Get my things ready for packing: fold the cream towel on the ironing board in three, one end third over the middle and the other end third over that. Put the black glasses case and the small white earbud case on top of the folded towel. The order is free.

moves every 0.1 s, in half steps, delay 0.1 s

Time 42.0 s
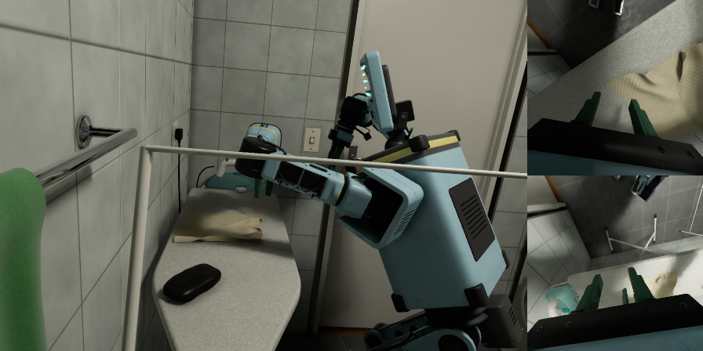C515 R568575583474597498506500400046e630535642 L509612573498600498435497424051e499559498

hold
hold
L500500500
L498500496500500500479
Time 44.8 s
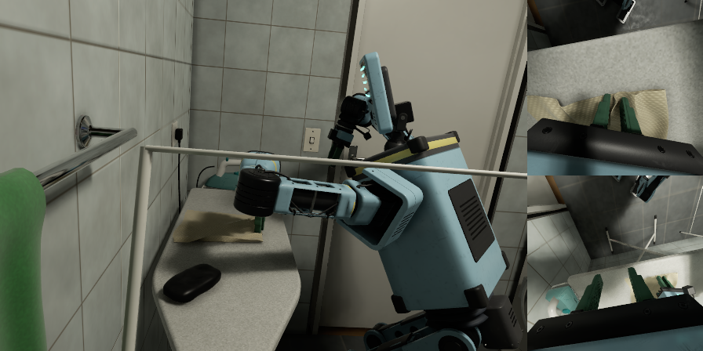C515 R568575583474597498506500400046e629536642 L507626532500600500468500405018e502568454

hold
L500500500500500500496
hold
L500500500500500500497
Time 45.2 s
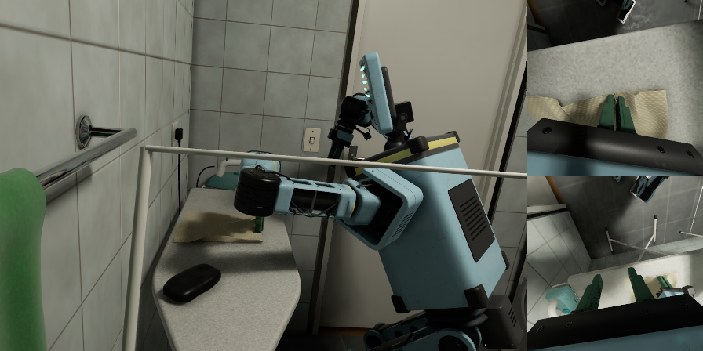C515 R568575583474597498506500400046e629536642 L507626532500600500468500405002e502568454

hold
hold
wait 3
L500496504492500502500
L502492510482500507500
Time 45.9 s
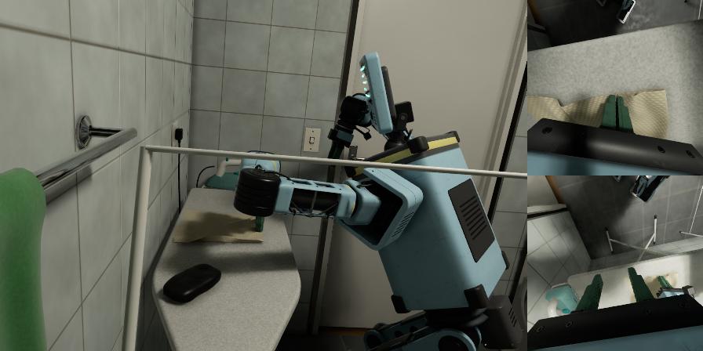C515 R568575583474597498506500400046e629536642 L507626532500600500468500405002e501567456

L503492518474500509500
L503494520470500509500
L503496522470500509500
L503500522470500509500
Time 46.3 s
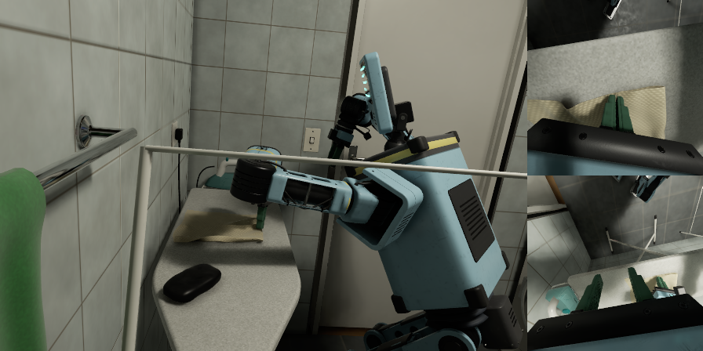C515 R568575583474597498506500400046e629536642 L507624535493598480468479407002e498562473

L501502518476500509500
L501502514484500507500
L500500506492500502500
L500500502
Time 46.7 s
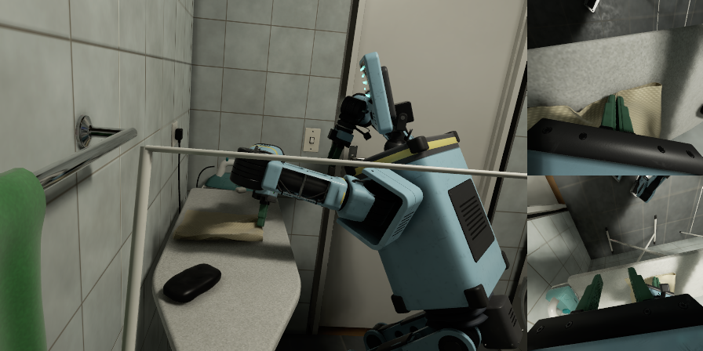C515 R568575583474597498506500400046e629536642 L508624539488593465470463412002e497561484

hold
hold
L500498500500500500532
L500498502
L500498504
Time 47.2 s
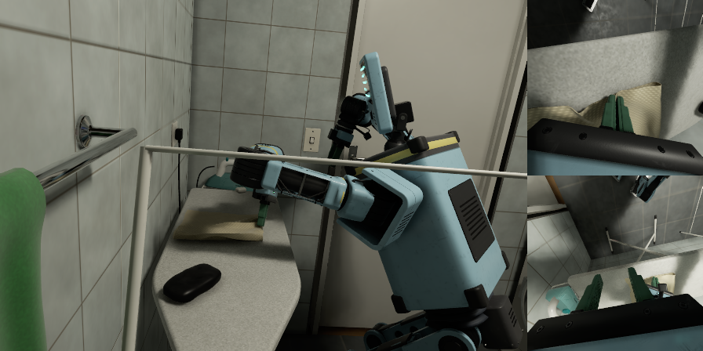C515 R568575583474597498506500400046e629536642 L508624539488593465470463412012e497561484

L500496506
L503488518502500500500
L503480530504502500500e505482524
L504474538508504498500
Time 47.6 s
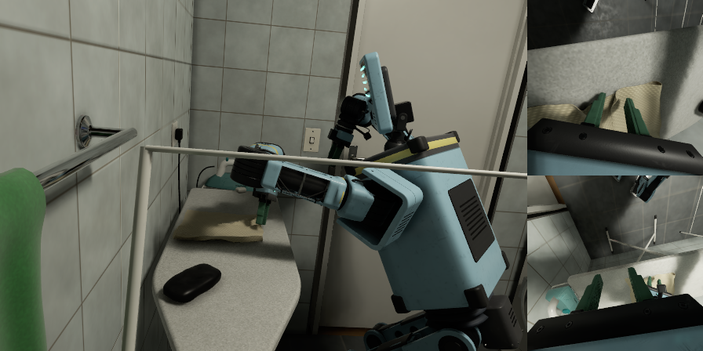C515 R568575583474597498506500400046e629536642 L508621543488593466470464412034e498559487

L504472540512508495500
L502468546518516493500
L500466550520522491500
L501478558520526489500
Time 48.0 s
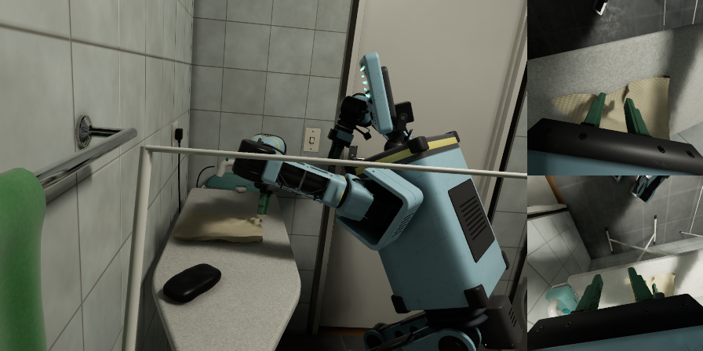C515 R568575583474597498506500400046e629536642 L508615552490597477461475412034e498557489

L503494566520526489500
L503504570518526489500
L503508568516526491500
L503506556512520493500
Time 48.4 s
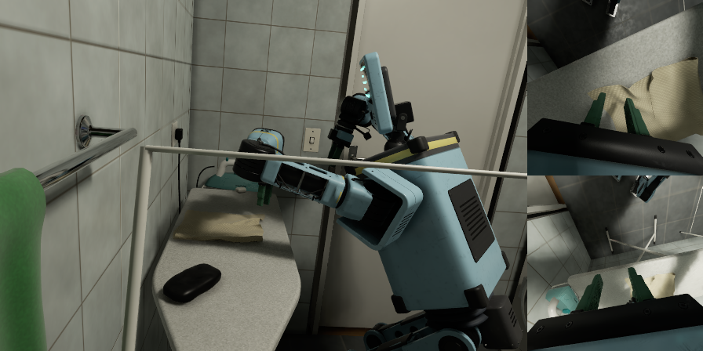C515 R568575583474597498506500400046e629536642 L509614568495600493440492420034e498559496

L502506538508514494500e503500520
L501502520506508498500e502496510
hold
hold
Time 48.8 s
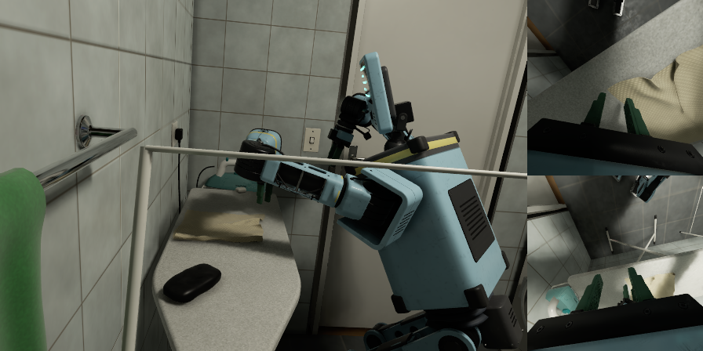C515 R568575583474597498506500400046e629536642 L509615573498600497435496424034e499559499

hold
L498520500500500498518
L498542500
L498550498
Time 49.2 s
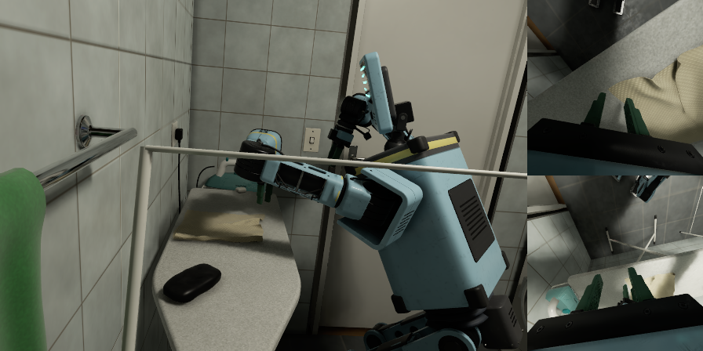C515 R568575583474597498506500400046e629536642 L509618573498600497435497424044e498562499

L500546498502500500500
L500538500
L500528500
L500516500
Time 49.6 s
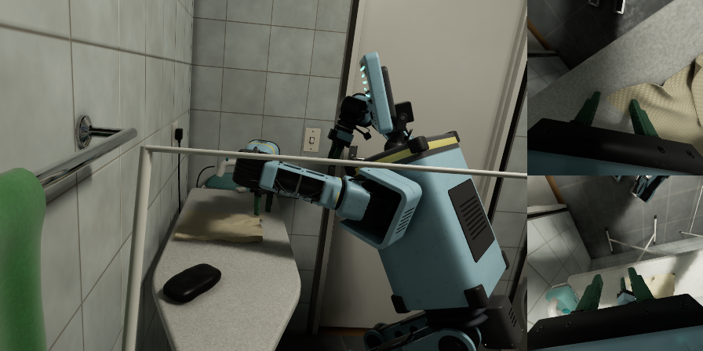C515 R568575583474597498506500400046e629536642 L509627573498600498434497425052e497566498

hold
hold
L498504498500500500494
L496504494
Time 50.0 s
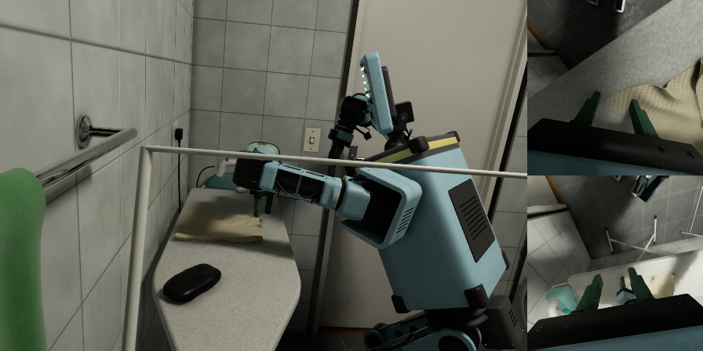C515 R568575583474597498506500400046e629536642 L509628573498600498434497425048e497566498

L496504494500500498494
L496504494500500498494
L496504494500500500494
L494504492500500500494
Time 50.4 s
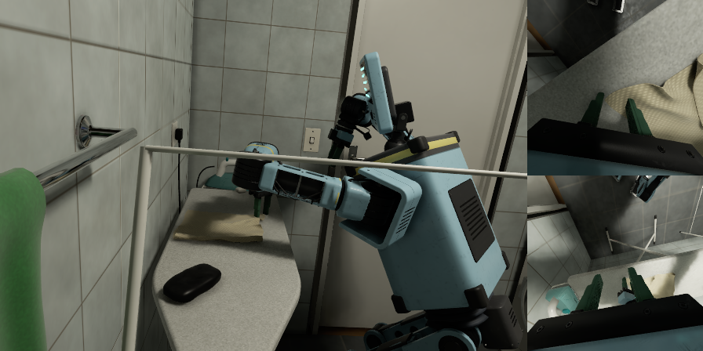C515 R568575583474597498506500400046e629536642 L508628572498600498434497425033e497566497

L494504492500500500494
L494504494498498500494
L496504494498498500494
L496504494500500500494
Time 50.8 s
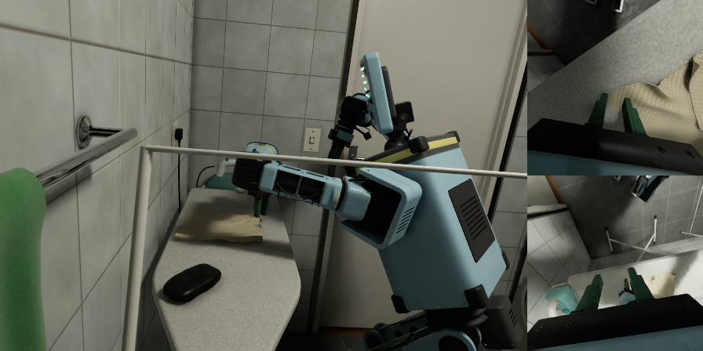C515 R568575583474597498506500400046e629536642 L507628571497600497435496424024e497566496

L494504492500500500494
L494504492500500500494
L494504494500500500494
L494504494498500500495
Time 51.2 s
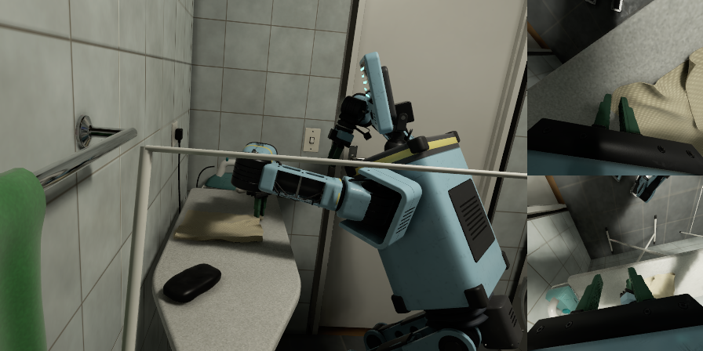C515 R568575583474597498506500400046e629536642 L506628569497600497435496424011e497566495

L494504494498500500496
L496504494e500496492
L498504496500500500497e500496494
L498504496e500498496
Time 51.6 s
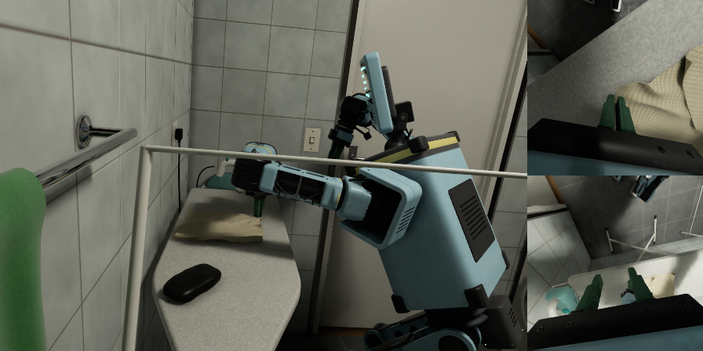C515 R568575583474597498506500400046e629536642 L505628569497600497435496424002e497566494

hold
hold
hold
L498492496502492502500
L498478494504482506500
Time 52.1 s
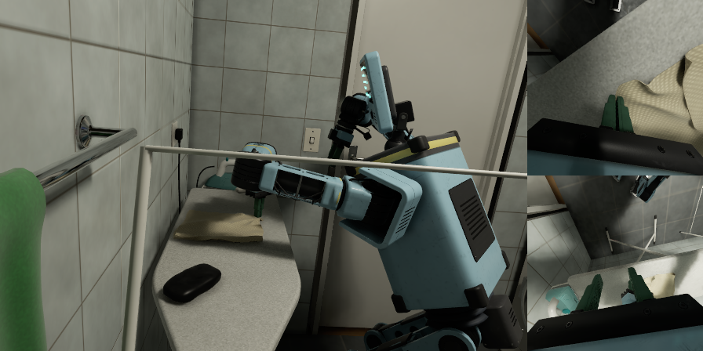C515 R568575583474597498506500400046e629536642 L505626568496600498438496422002e497565493

L500464492506474510500
L501458488506470510500
L501456484507468512500
L499460480505466512500
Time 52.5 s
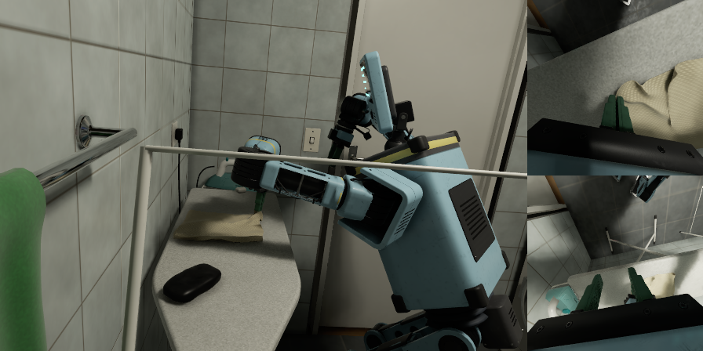C515 R568575583474597498506500400046e629536642 L505618566489599501455496411002e497561489

L499462474505466512500e507470478
L499464470505468512500
L498466464505468514500
L498470462507466514500
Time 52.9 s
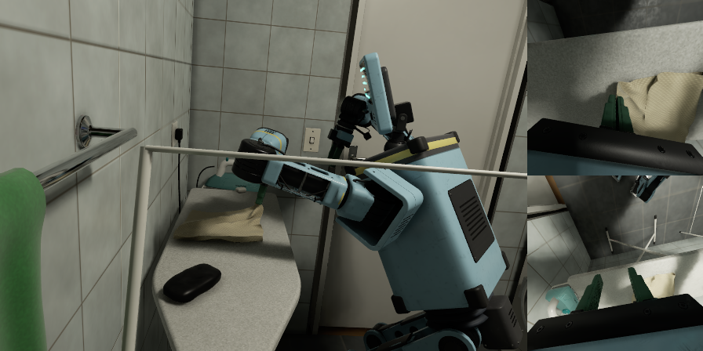C515 R568575583474597498506500400046e629536642 L505610559479598501479496402002e499556484

L498476460507466512500
L498480456506466510500
L498484452506466508500
L498488452508466506500
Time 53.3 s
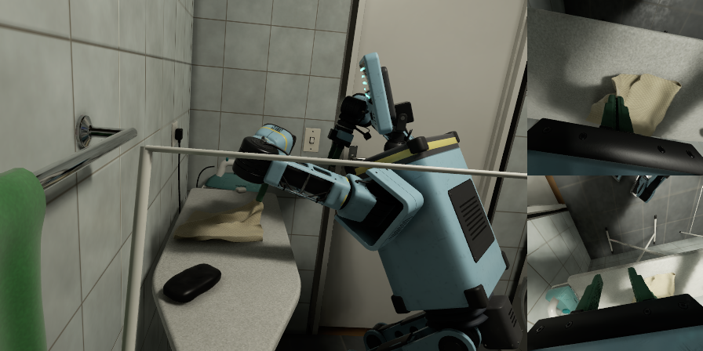C515 R568575583474597498506500400046e629536642 L504606550471596500505501400002e500554475

L498494452512466501500
L498502452514468497500
L498508452514468497500e509514442
L498512454512466497500e510516446
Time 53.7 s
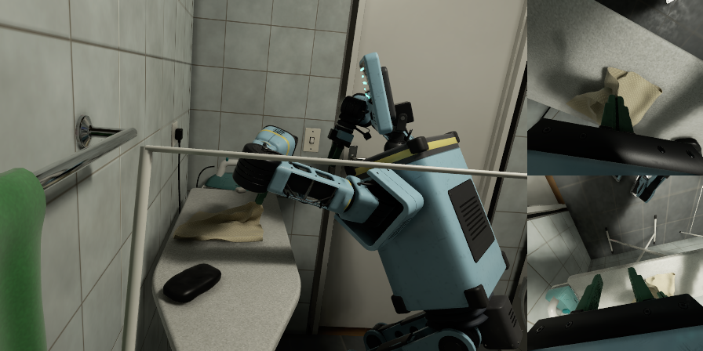C515 R568575583474597498506500400046e629536642 L504606539470595502530511405002e501557463

L500518458512466497500e510520450
L500524460514466497500e512526451
L498528466514468499500e512524455
L499532468514468497500
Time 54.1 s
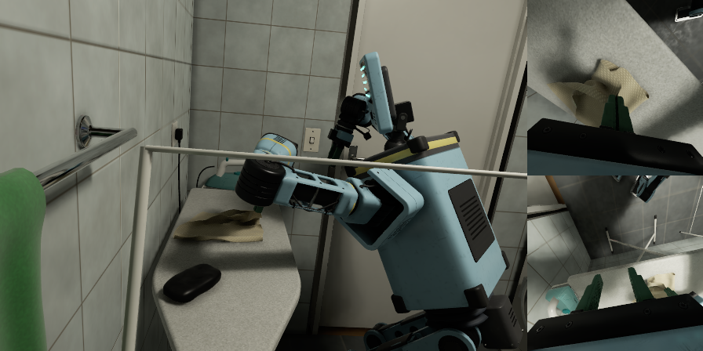C515 R568575583474597498506500400046e629536642 L504611530471596504553520418002e504562452

L499534476514468497500
L499538482512470497500
L499540486506480500500
L500540490504492500500
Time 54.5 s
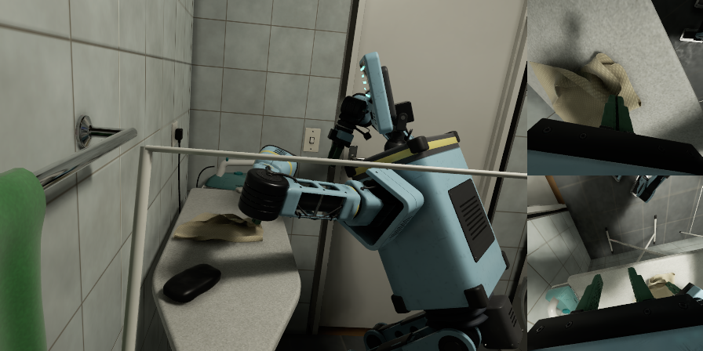C515 R568575583474597498506500400046e629536642 L504619526471596506569525432002e505567447

L500526494
hold
hold
hold
L500500500500500500532
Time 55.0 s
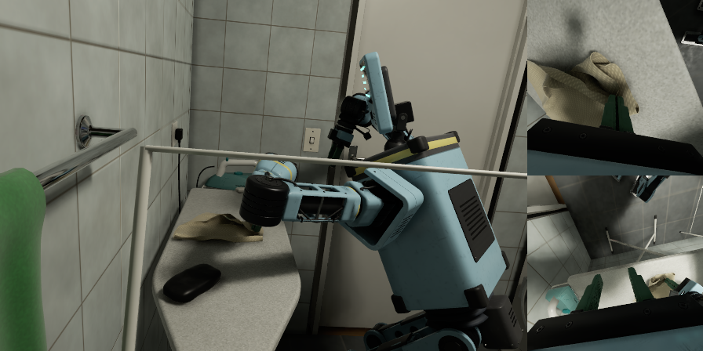C515 R568575583474597498506500400046e629536642 L504622525471596507570526433002e506569445

hold
hold
hold
hold
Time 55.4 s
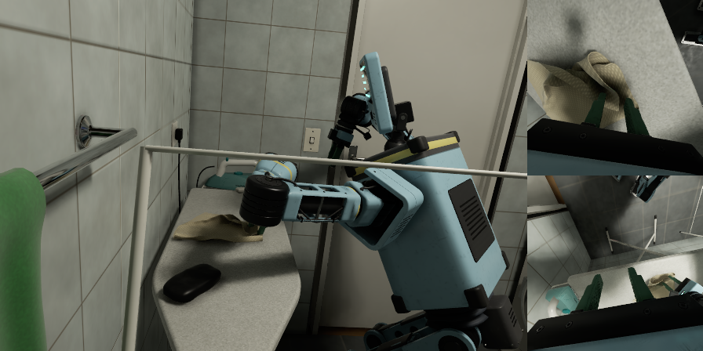C515 R568575583474597498506500400046e629536642 L504622525471596507570526433034e506569445

L500500498
hold
L502500498
L504500496
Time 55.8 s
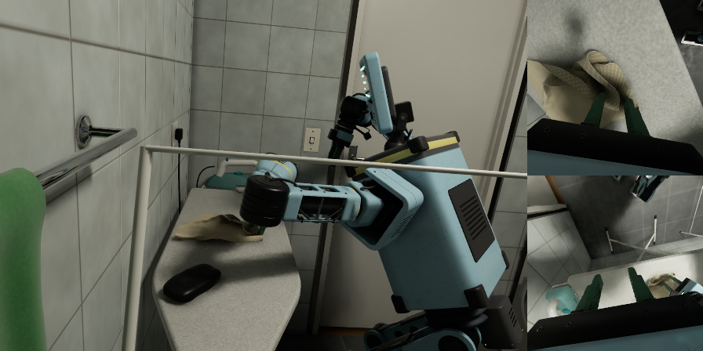C515 R568575583474597498506500400046e629536642 L504622525471596507570526433034e506569445

L509500486498500494500
L517498473493500488500
L520488465491500482500
L522472461491500482500
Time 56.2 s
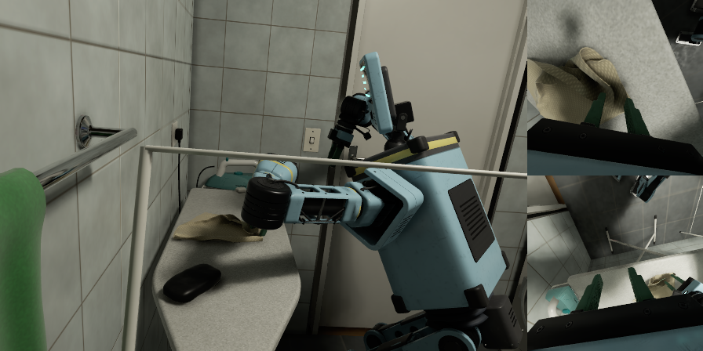C515 R568575583474597498506500400046e629536642 L506622520477597504571519432034e508570441

L513446475
L498420498502500504500
L481430515500510510500
L469462523496522506500e491474522
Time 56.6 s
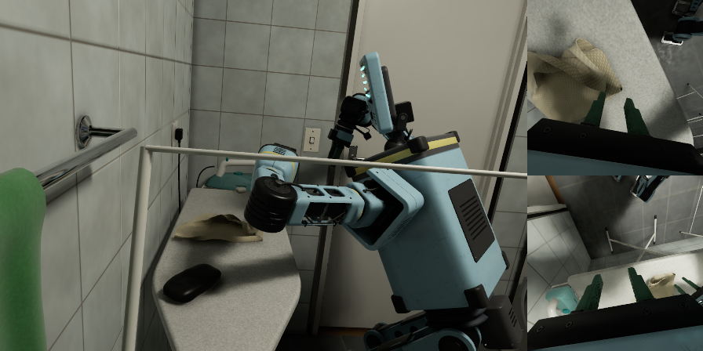C515 R568575583474597498506500400046e629536642 L508608517480598503571516431034e509567441

L455488534492528504500
L446500542490532504500
L444506545490534502500
L442506545490534502500
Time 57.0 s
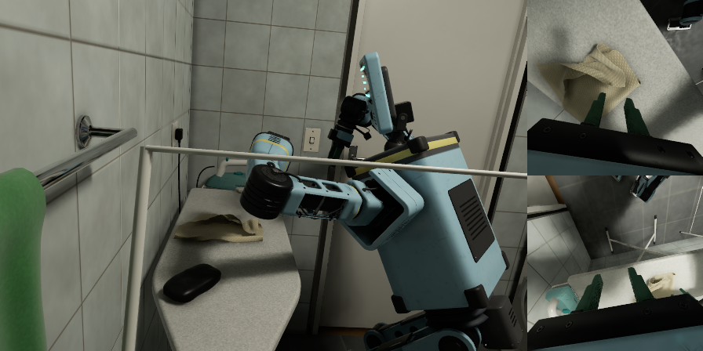C515 R568575583474597498506500400046e629536642 L496606526478597501551513415034e505563449

L442504545492534502500
L440504547492534502500e484488547
L442506547490534502500e486484547
L440506547490534504500
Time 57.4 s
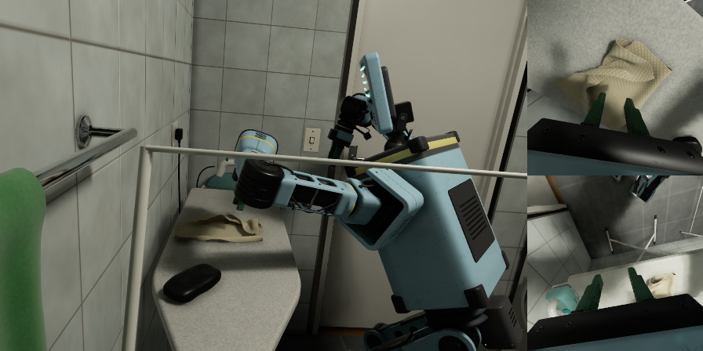C515 R568575583474597498506500400046e629536642 L483607536477597500527506404034e501561460

L440506547492534504500
L442504547492534502500
L444504543492532504500
L450506538492532504500
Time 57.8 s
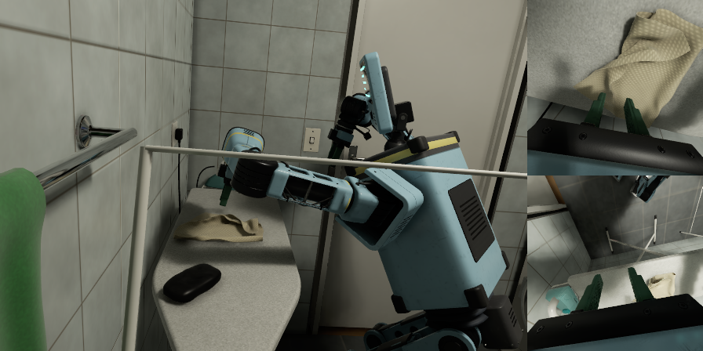C515 R568575583474597498506500400046e629536642 L472608545476597499504500400034e499560471

L463512530494524502500e496498534
L477520519496512502500e497502522
L488516509e498502510
hold
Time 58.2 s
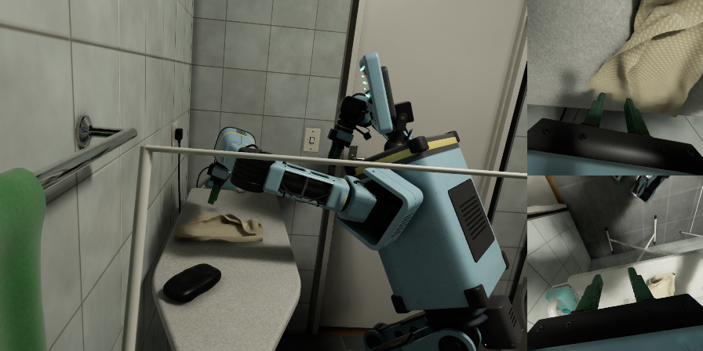C515 R568575583474597498506500400046e629536642 L464612551474597499490496401034e498560476

L500500500
hold
L500500500500500500519
L498506506500494500500
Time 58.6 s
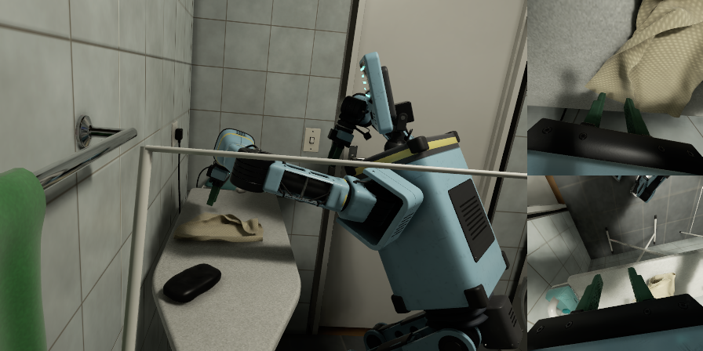C515 R568575583474597498506500400046e629536642 L464612551474597499490496401041e498560476

L497512512502486500500
L493518522502478500500
L491522528500472500500
L491526530500470500500
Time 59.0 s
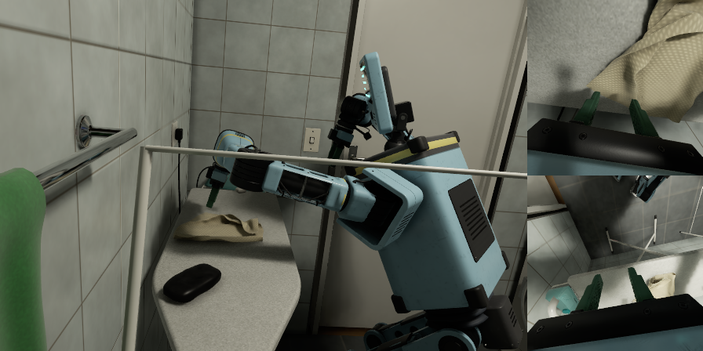C515 R568575583474597498506500400046e629536642 L463615554474597497503497400053e497561483

L489528533500468500500
L489528533500468500500
L491526532502468500500
L493524526502474500500
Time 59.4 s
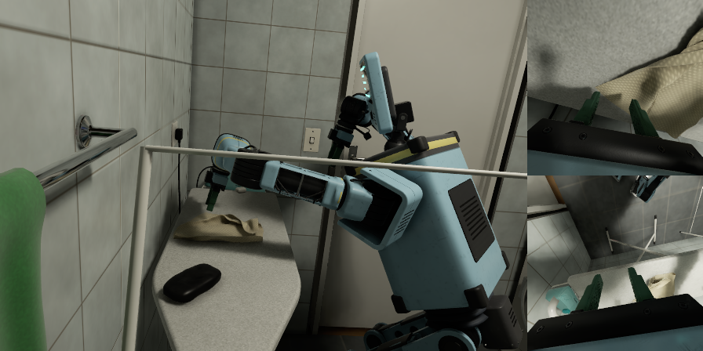C515 R568575583474597498506500400046e629536642 L461621562476597490530497405053e497564494

L495524518500482500500e504504534
L496524510500490500500
L498524504
L500518500
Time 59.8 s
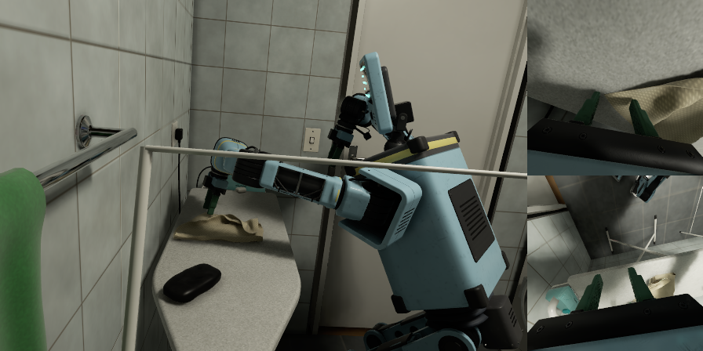C515 R568575583474597498506500400046e629536642 L460626565477597488538497408053e498566499

L500508500
hold
hold
L500506498500500500494
L502506494
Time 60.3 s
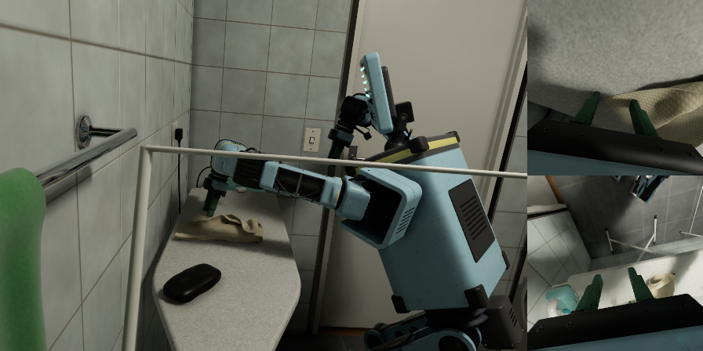C515 R568575583474597498506500400046e629536642 L460627565477597487538497408053e498566499

L502506494500500500494
L502506494500500500494
L502506494500500500494
L502506494500500500494
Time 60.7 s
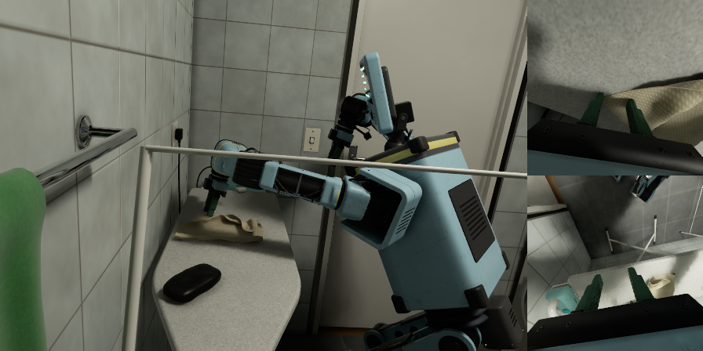C515 R568575583474597498506500400046e629536642 L461627563477596487538497408038e497566498

L502506494500500500494
L502506494500500500494
L502506494500500498494
L502506494500500498494
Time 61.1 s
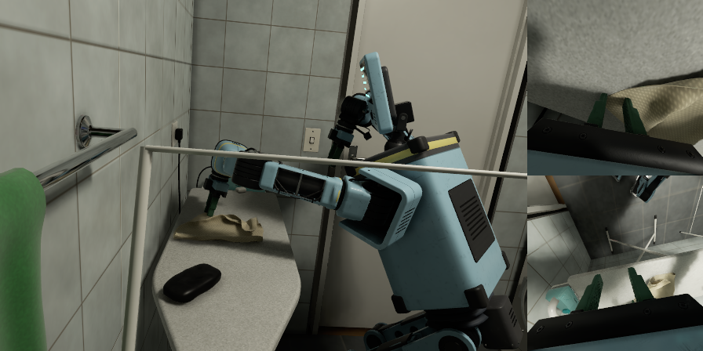C515 R568575583474597498506500400046e629536642 L461627562477597487539497408026e497566497

L502504492500500500494
L502504492500500500494
L502506492500500500494
L502506494500500500494
